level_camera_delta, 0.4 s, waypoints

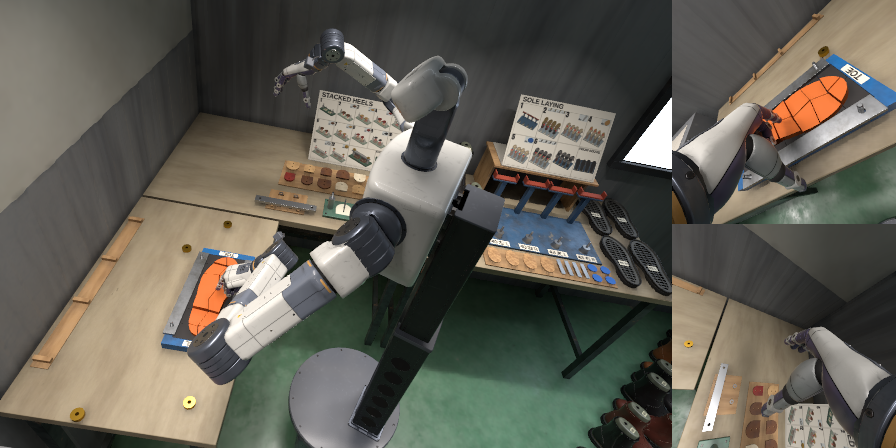R -38 634 1244, 0 100 0, -90 0 44, 96, tips 15 -12 123, 21 106 124, 4 106 125, -13 107 122, -28 104 102. L -124 999 736, -5 100 -2, 100 5 -9, 69, tips 15 11 123, 15 -104 124, 6 -43 75, -10 -40 66, -21 -39 60. Camera 1066, 11 68 73, 99 -16 0

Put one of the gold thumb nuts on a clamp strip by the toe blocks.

L489483512500503500465t500474501i500523501m500500500r500499500l501500500
